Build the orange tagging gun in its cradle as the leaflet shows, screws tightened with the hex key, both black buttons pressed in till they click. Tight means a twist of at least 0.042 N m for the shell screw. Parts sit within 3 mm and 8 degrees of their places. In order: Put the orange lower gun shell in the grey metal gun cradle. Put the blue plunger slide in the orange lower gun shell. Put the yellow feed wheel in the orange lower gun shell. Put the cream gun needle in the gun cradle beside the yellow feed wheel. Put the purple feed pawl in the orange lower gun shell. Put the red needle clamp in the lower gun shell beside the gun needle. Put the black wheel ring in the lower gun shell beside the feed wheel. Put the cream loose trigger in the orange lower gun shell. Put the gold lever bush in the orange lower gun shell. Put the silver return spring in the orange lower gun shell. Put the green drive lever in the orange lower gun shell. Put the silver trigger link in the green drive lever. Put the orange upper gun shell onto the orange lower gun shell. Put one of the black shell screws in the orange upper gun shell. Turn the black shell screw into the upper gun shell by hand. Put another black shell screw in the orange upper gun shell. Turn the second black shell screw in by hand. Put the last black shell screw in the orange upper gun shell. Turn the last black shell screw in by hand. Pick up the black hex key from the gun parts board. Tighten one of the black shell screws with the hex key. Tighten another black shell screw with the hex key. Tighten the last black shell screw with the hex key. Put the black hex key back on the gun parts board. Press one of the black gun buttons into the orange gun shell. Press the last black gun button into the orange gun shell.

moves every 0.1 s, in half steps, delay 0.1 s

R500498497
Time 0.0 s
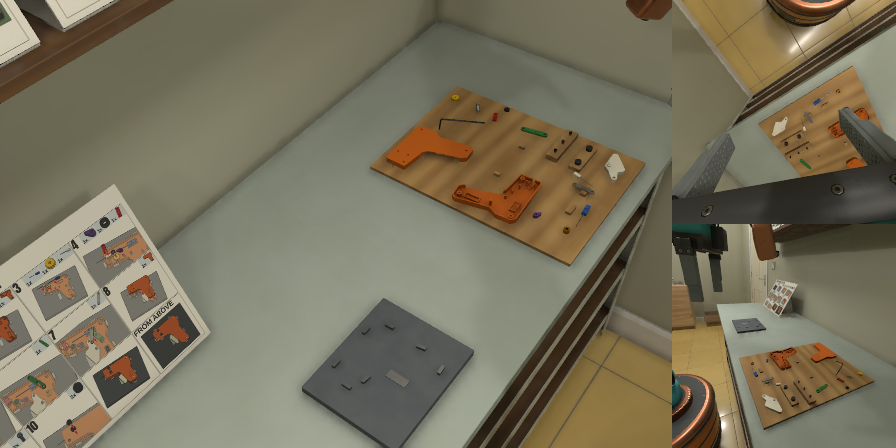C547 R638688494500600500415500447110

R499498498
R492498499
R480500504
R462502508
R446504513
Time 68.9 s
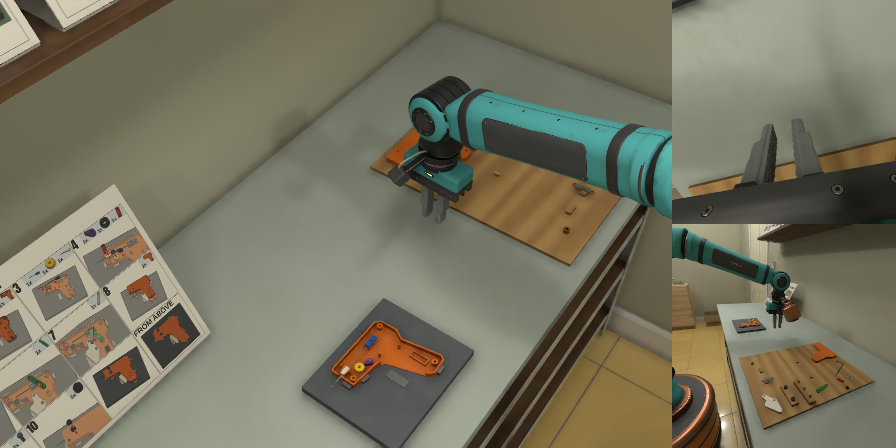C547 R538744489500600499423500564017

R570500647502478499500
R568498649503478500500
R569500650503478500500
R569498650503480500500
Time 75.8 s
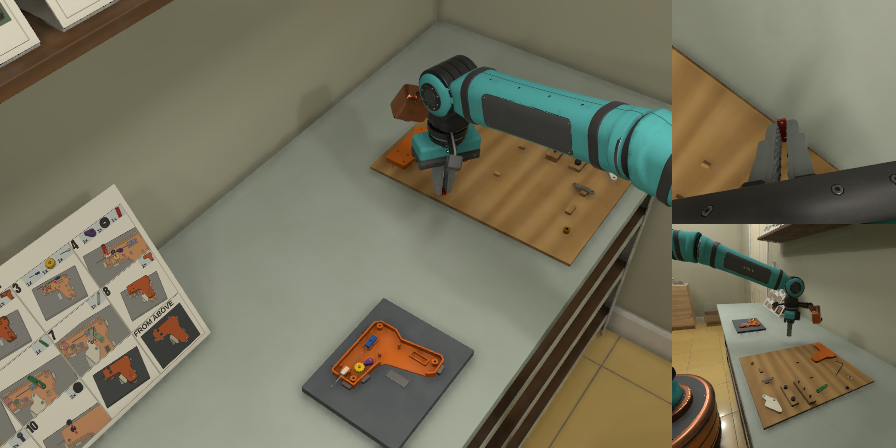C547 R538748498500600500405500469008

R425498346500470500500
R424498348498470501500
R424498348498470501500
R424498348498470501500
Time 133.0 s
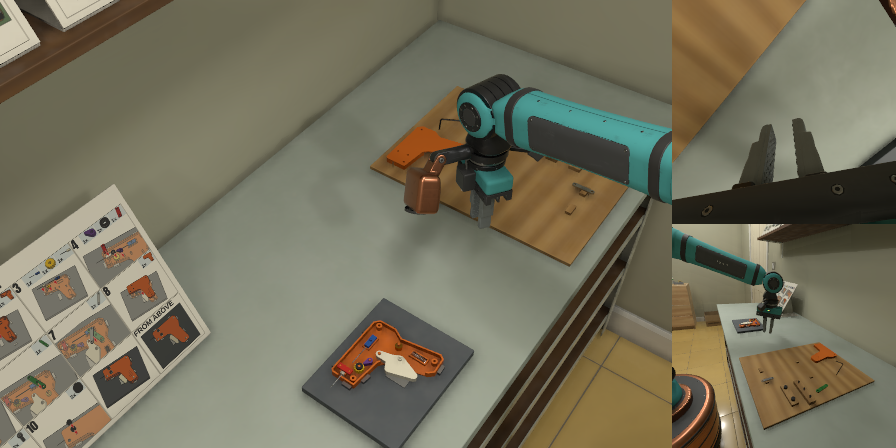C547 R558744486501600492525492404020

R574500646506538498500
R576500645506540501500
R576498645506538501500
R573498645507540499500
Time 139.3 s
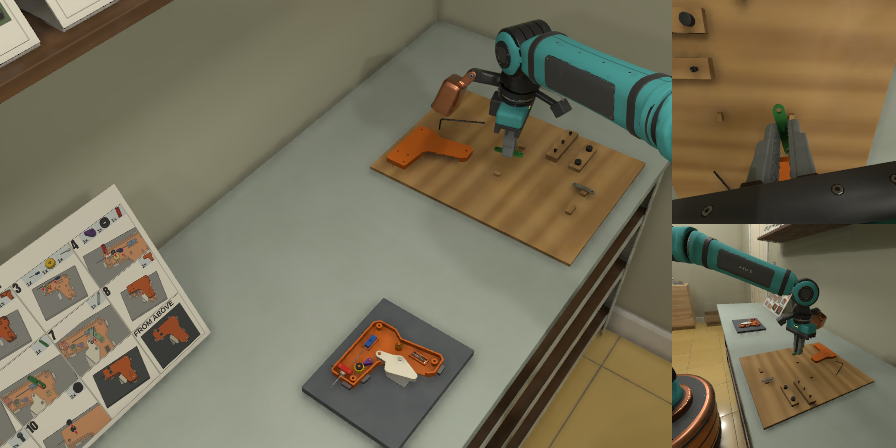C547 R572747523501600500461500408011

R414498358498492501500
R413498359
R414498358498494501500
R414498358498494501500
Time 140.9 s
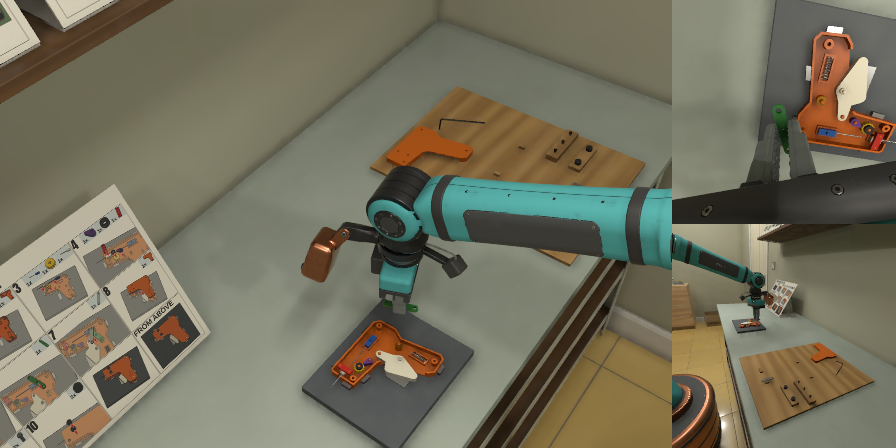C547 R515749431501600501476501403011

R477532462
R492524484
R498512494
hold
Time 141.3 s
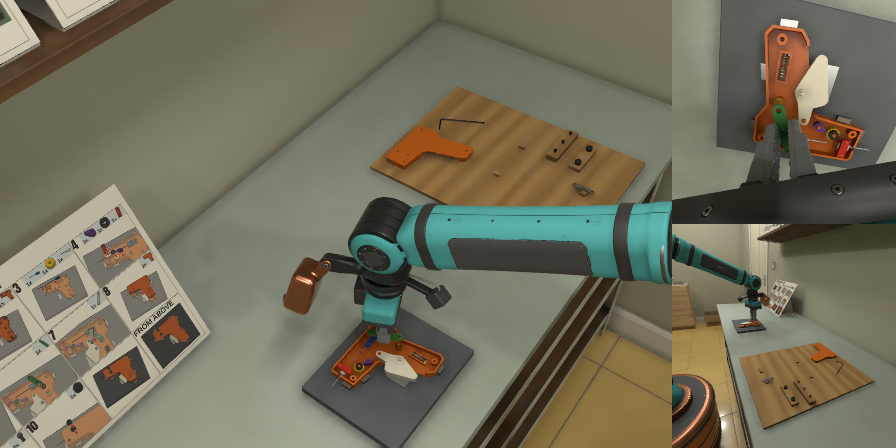C547 R512753426501600500477500403011

hold
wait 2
R504498502
hold
hold
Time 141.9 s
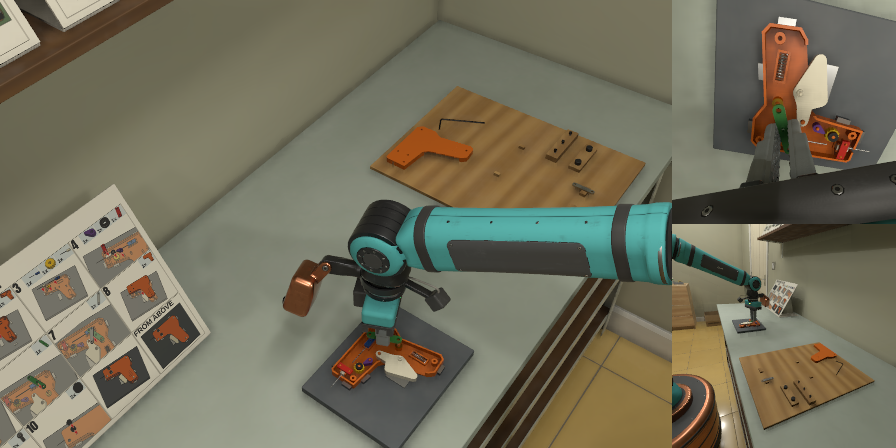C547 R512753426500600500477500403011

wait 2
R503502500498500501500
R503504500
R503508500
R504506499
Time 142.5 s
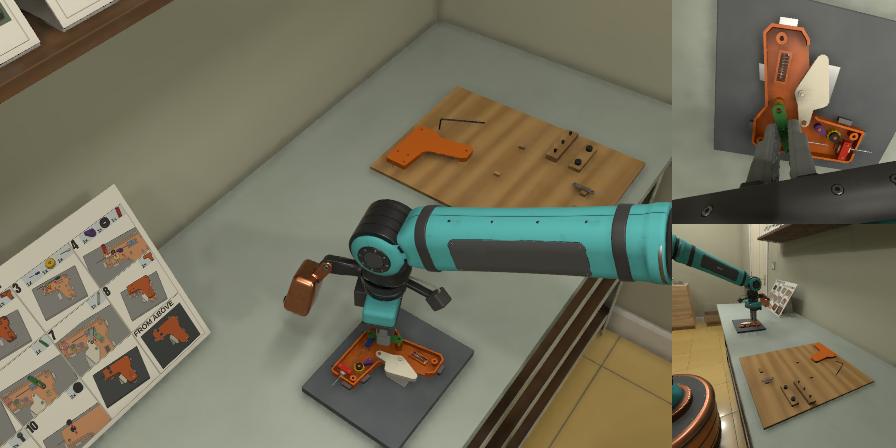C547 R512754427500600499477499403011

R504506499
R504506499
R503508500
R502510499
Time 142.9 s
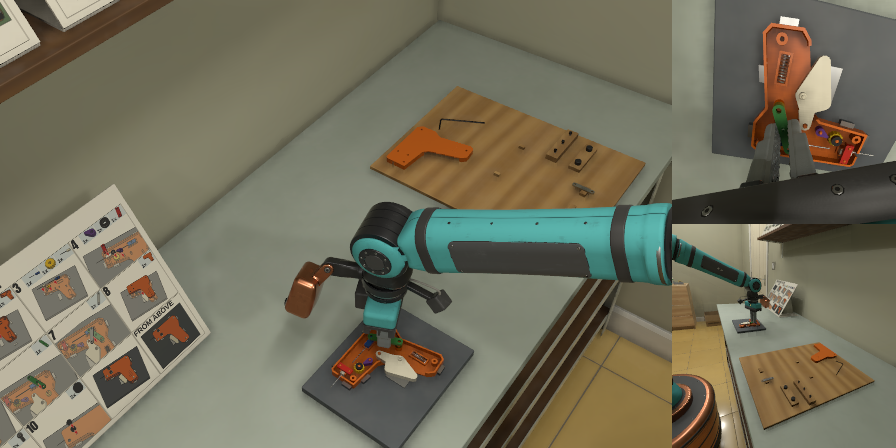C547 R512755427500600499477499403011

hold
hold
hold
hold
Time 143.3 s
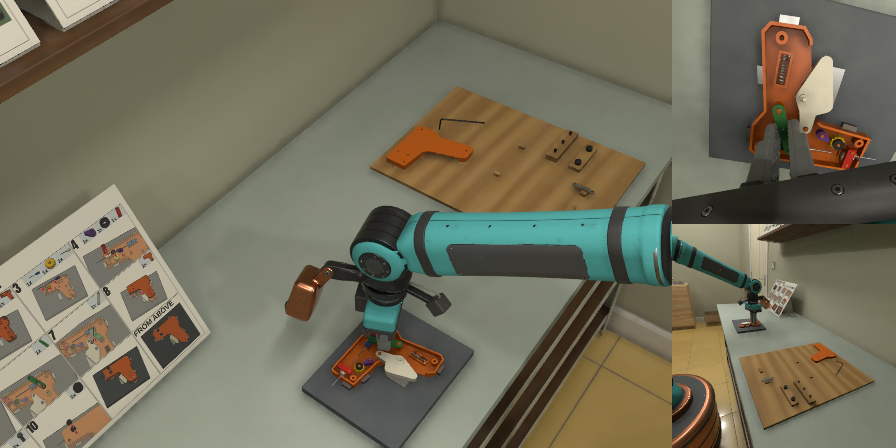C547 R512757426500600499477499403011

R503498500500500500504
hold
R503496500
R502492499
R502484499
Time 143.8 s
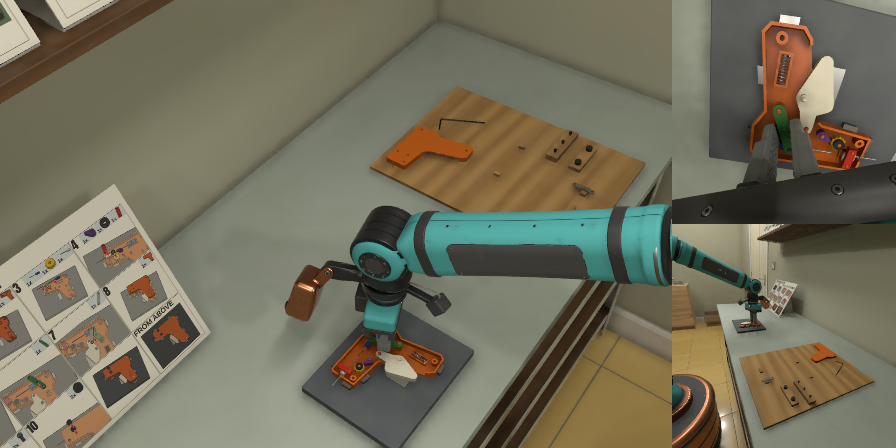C547 R512757427500600499477499403015

R502474499
R511456507500502500500
R527436520500504500500
R554434544500508500505
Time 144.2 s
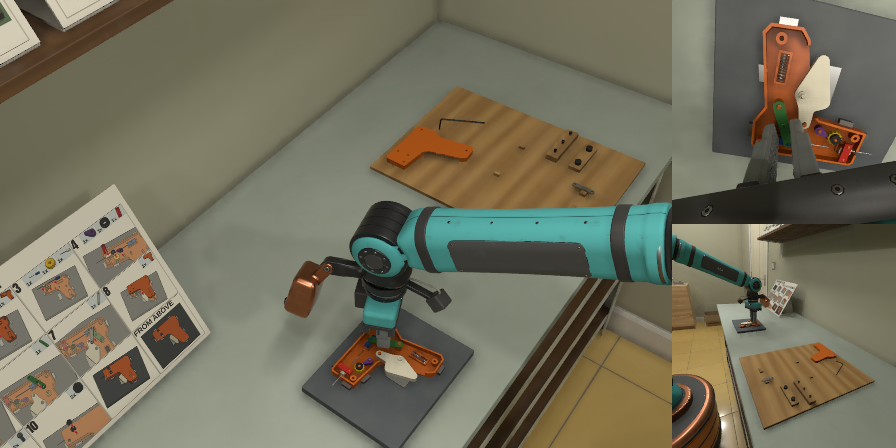C547 R513751427500600499476499403015

R585448572500512500500
R610470593500514500497
R623486606500514500500
R628494607502514499500
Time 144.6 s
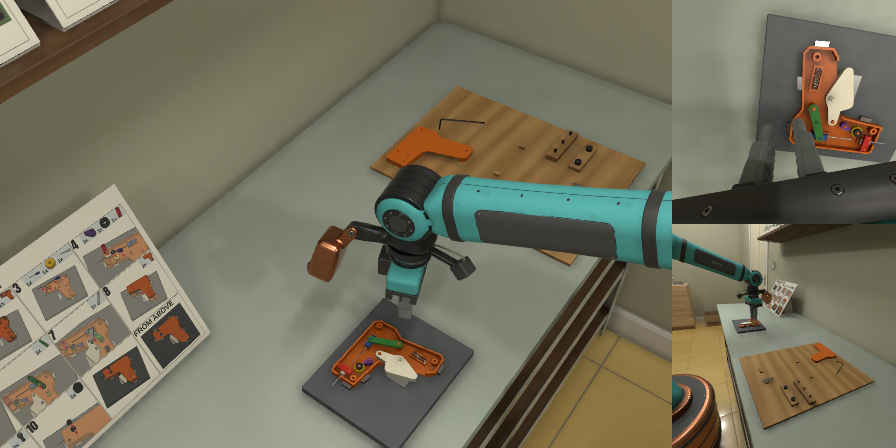C547 R528744441500600499469499405017

R629498609502514499500
R628500607502514499500
R628498607502514499500
R628498607503514497500
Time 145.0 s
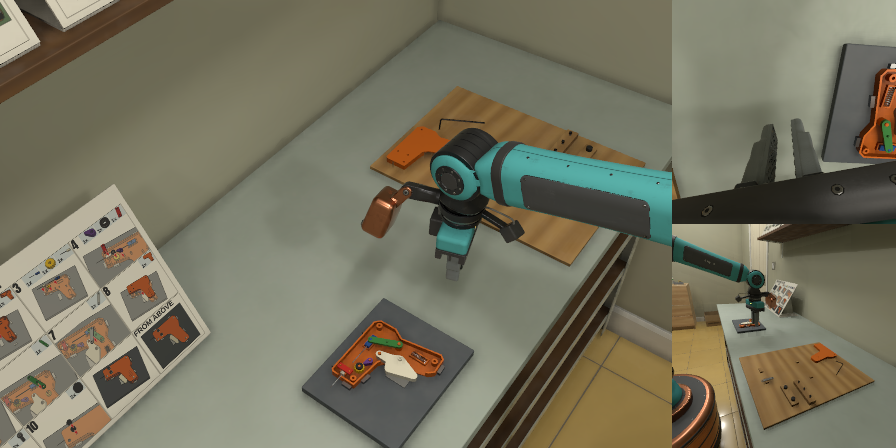C547 R546744456499600498462498407017

R629498609503514497500
R629500609503514497500
R629500609502514499500
R629500609502514499500
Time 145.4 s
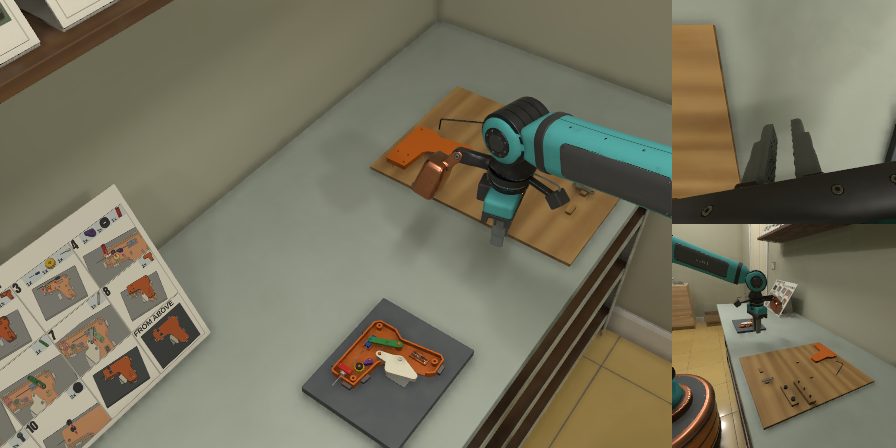C547 R567744474499600499455499411017

R629498609502514499500
R629498609503514497500
R629500609503514497500
R626504606503514497500
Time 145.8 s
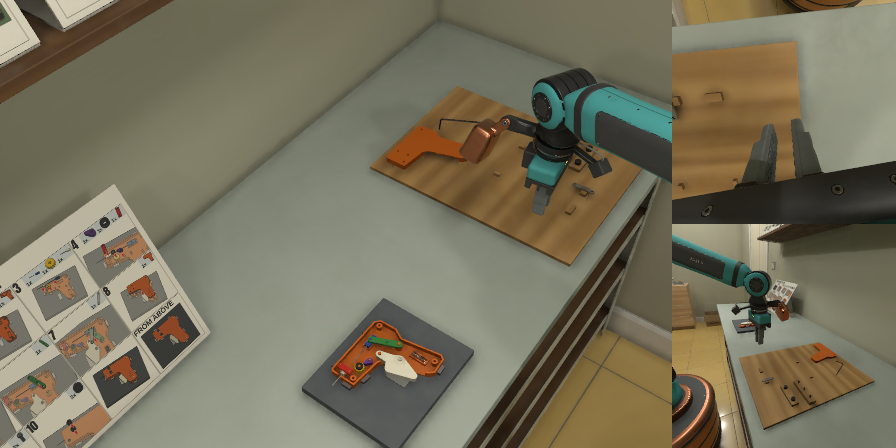C547 R588744492499600499448499415017

R623508606502514499500
R610522593500512497500
R588538575500512497500
R559552550
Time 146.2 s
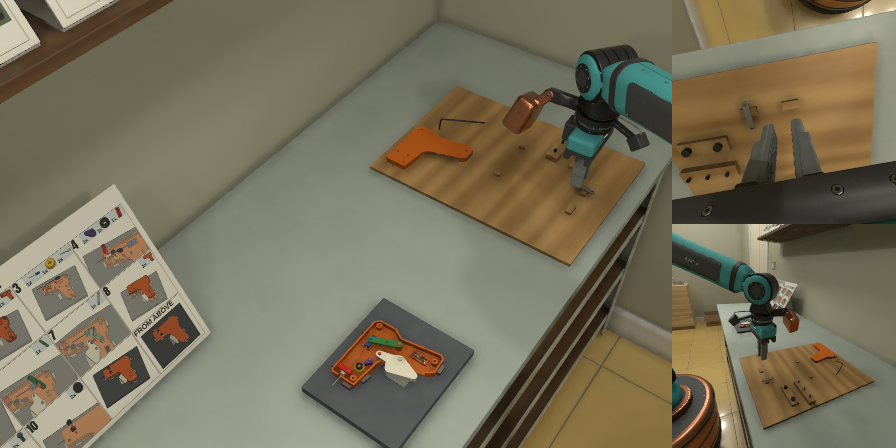C547 R608746509499600499441499419017

R532552526503506497500
R513542510
hold
hold
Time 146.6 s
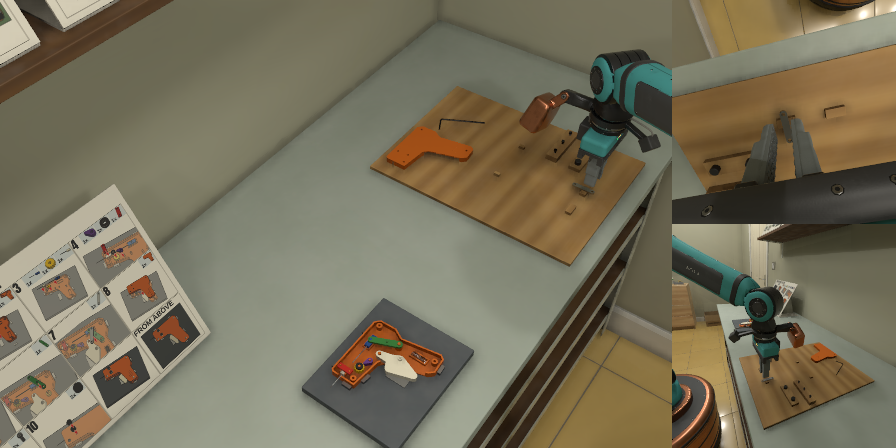C547 R613755513500600500438500421017

R499500498500500500500
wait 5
R497498497
hold
hold
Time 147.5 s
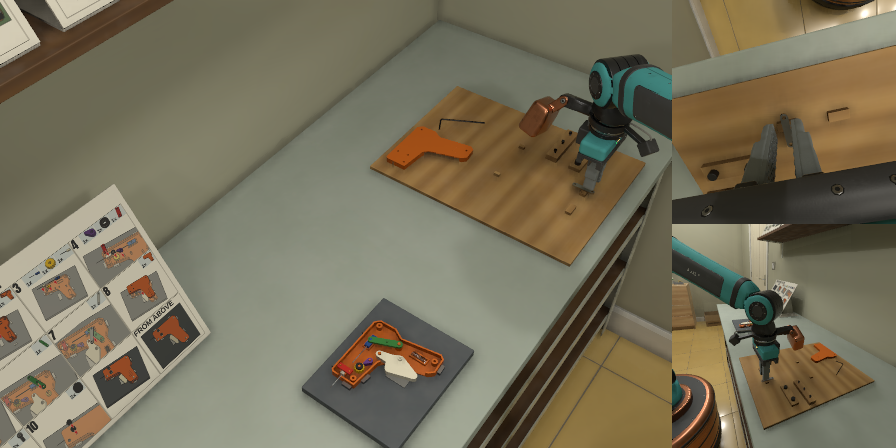C547 R613755514500600500438500421017

hold
R500504497
R500512497
R499518498
R499518498
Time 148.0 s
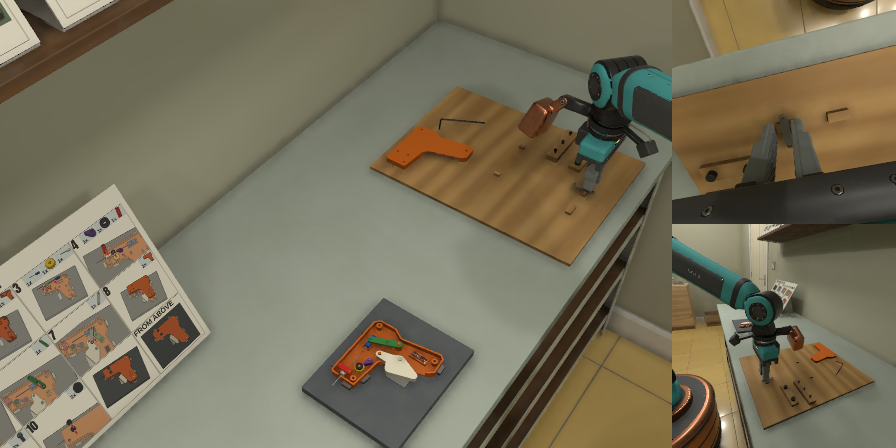C547 R613756513500600500438500421017

R499514498
R500510497
R500506497
R500504497
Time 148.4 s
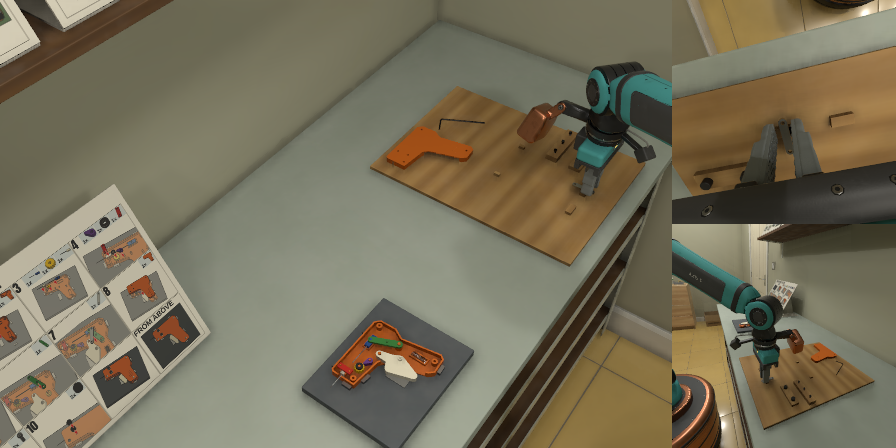C547 R613759513500600500438500421017

hold
hold
hold
R499498498500500500491
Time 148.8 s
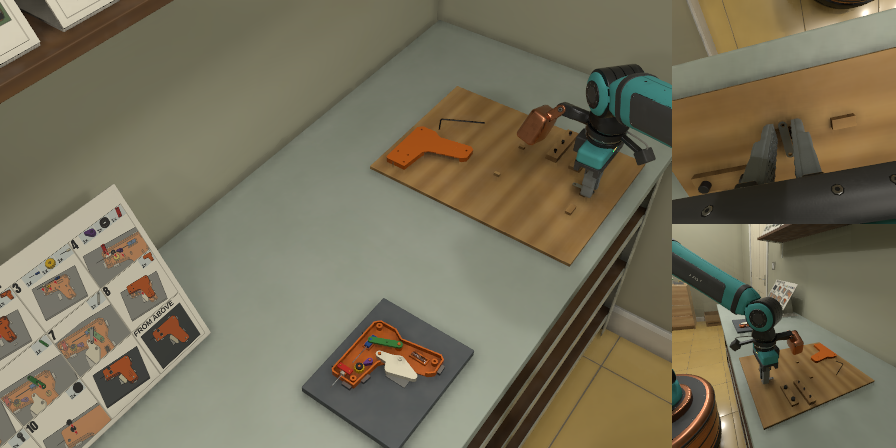C547 R613760513500600500438500421017

hold
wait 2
R500496497
R500492497
R500486497
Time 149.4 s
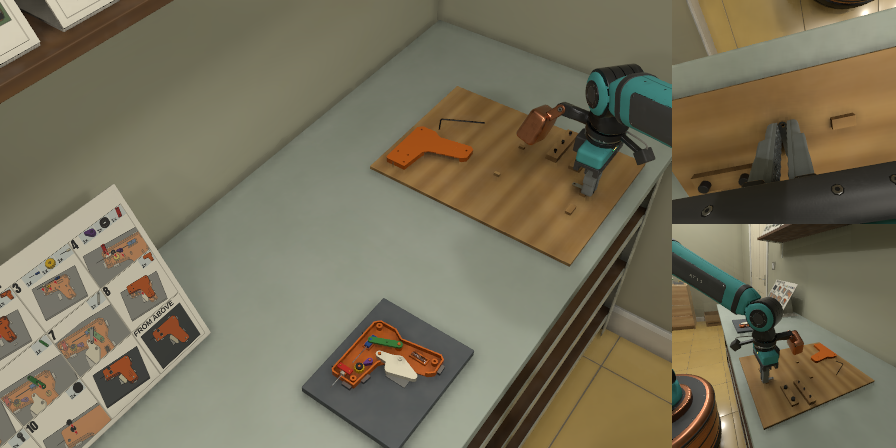C547 R613760513500600500438500421009

R500478497
R500472497
R500470497
R499472498
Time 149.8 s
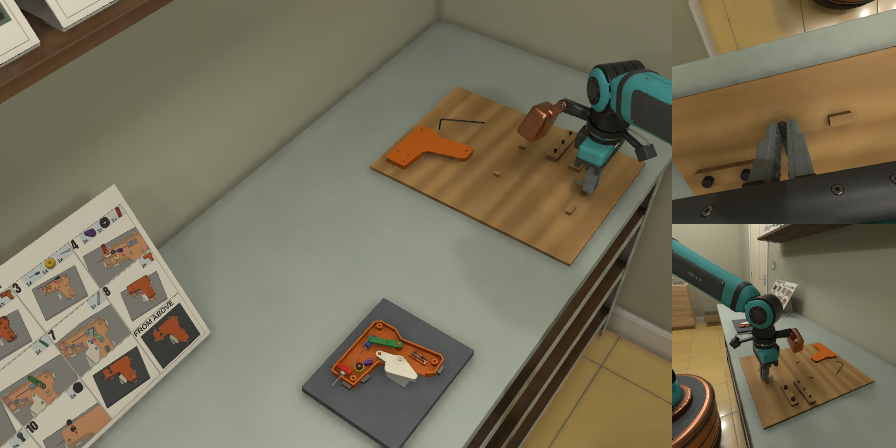C547 R613757513500600500438500421009

R499480498
hold
hold
hold
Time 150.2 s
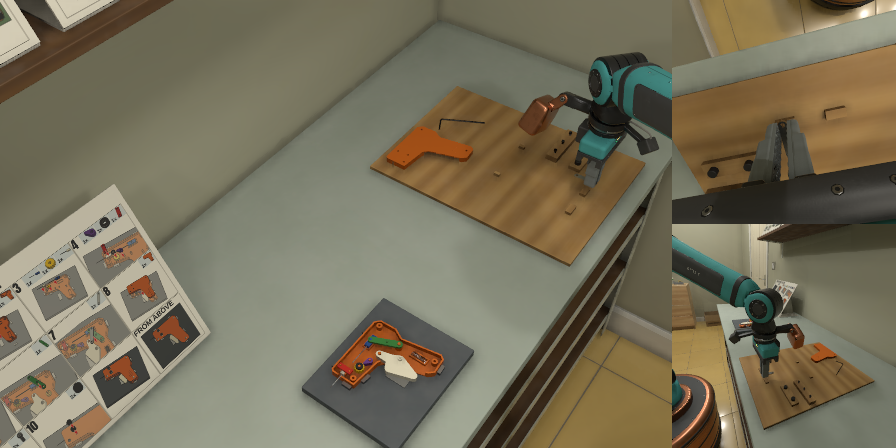C547 R613754513500600500438500421009

R492480491
R481462480500502500500
R450456448500506500500
R420464418500510500500
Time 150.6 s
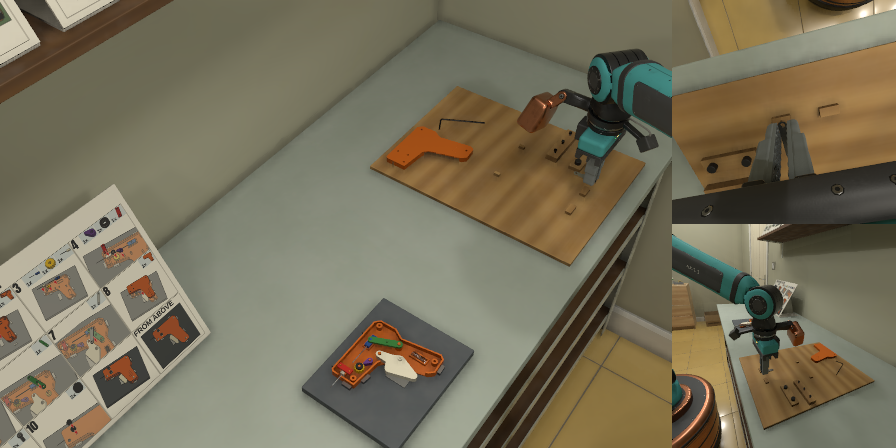C547 R610750511500600500438500422009

R395478395500512500500
R386488387500512500500
R380494383500512500500
R380498383500512500500
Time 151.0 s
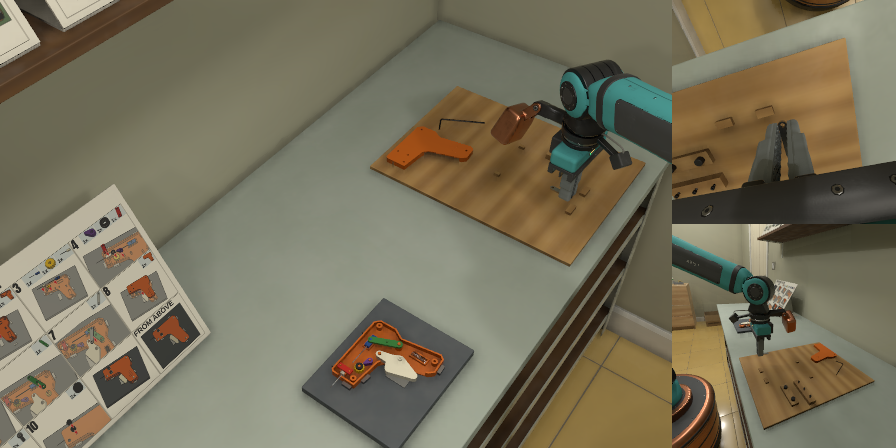C547 R592747494501600500432501426009

R381498381500512503500
R381498381500512503500
R381498381500512503500
R381498381498512501500
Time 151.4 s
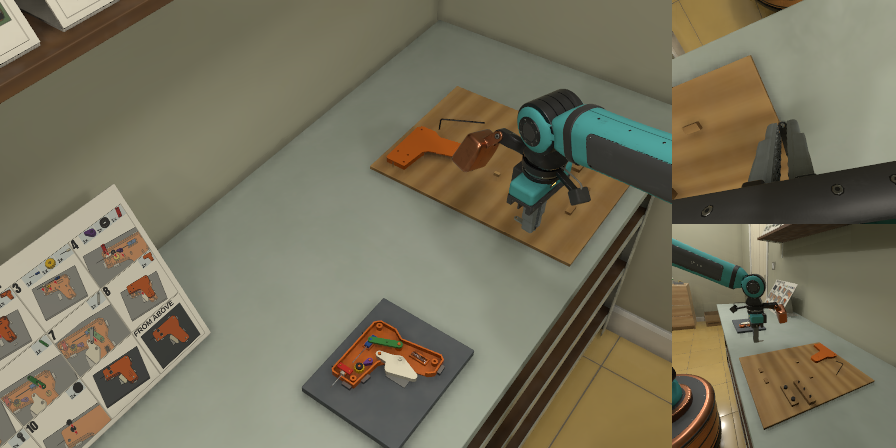C547 R573747474501600501427501431009

R382498382498512501500
R382498382498512501500
R382498382498512501500
R379498382498512501500
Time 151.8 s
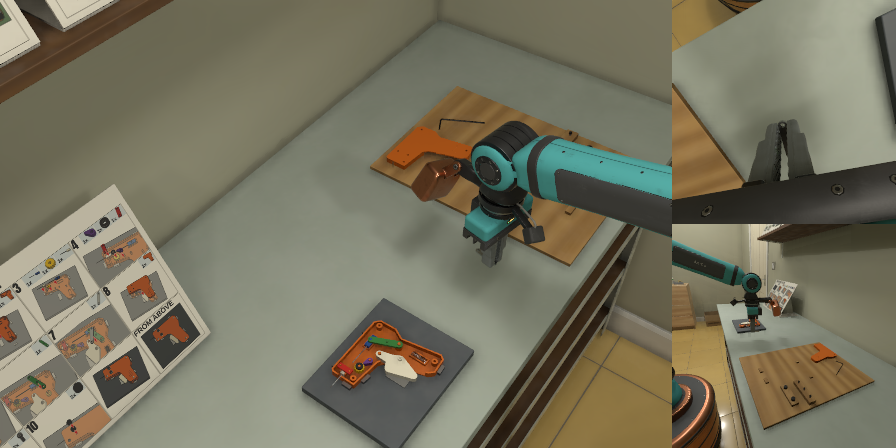C547 R553747455501600501423501436009

R379498382498512501500
R379498382500512503500
R383500384500512503500
R389502387497510503500
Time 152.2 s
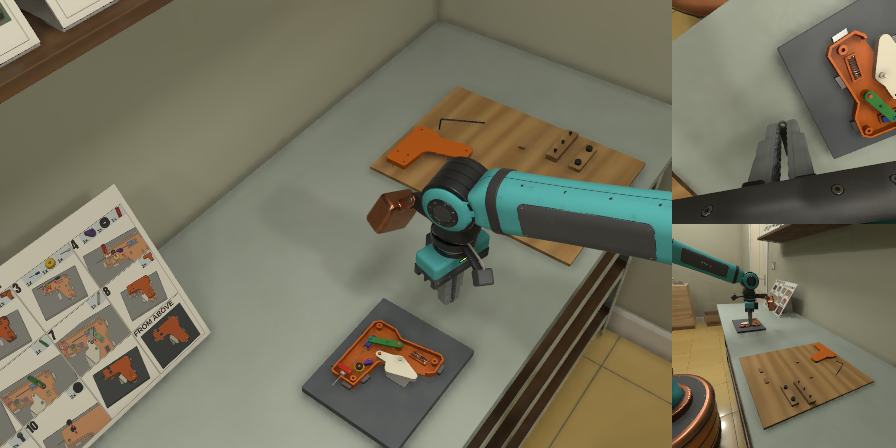C547 R533747436501600501419501442009

R400508401497510503500
R416516417497508503500
R443524443498506501500
R466530466498504501500
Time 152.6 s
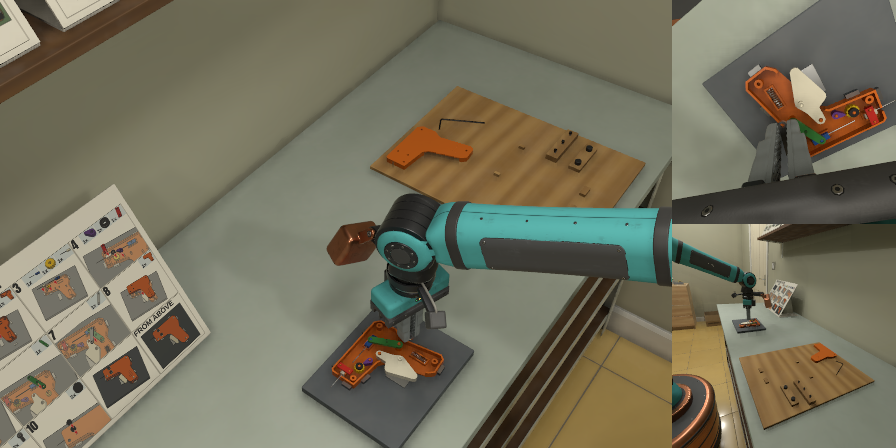C547 R518750422501600500416501446009

R486524486
hold
hold
hold
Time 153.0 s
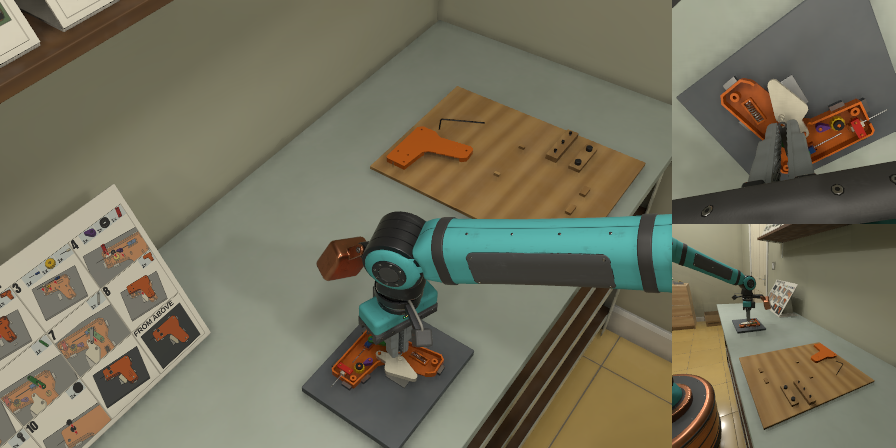C547 R516753420500600500416500446009

hold
hold
hold
R506498501
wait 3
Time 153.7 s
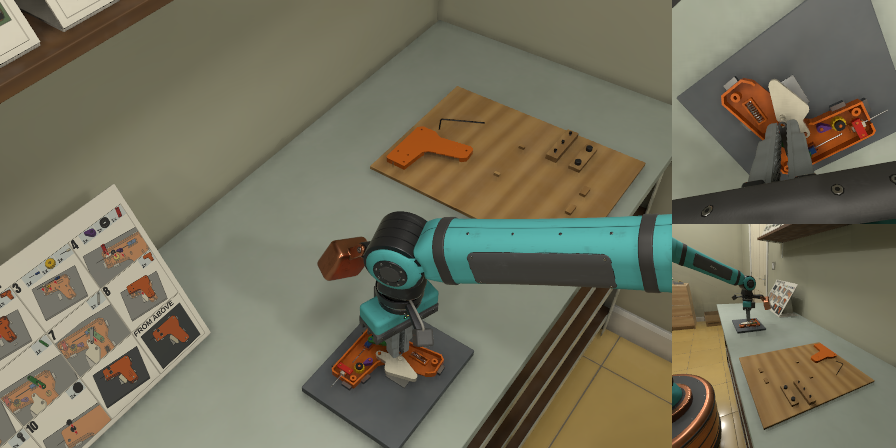C547 R517753420500600500416500446009

hold
R502500499
R502504499500498500500
R503508500
R503508500
R503506500
